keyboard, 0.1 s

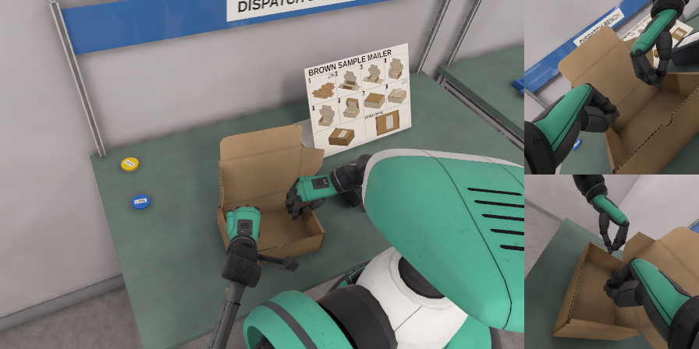R 147 848 625, -29 96 -4, -95 -29 -10, 0, tips 14 47 122, 23 50 126, 5 50 125, -13 51 122, -28 53 109. L 26 830 575, 1 86 52, -2 52 -86, 0, tips 13 -48 122, 22 -50 125, 4 -50 125, -13 -51 122, -28 -53 110. Base. Camera 1834, 5 74 67, 100 -7 0

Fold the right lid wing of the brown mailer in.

R> d9 r3 w5 j2 L> d3 f4 w1 k1 e1
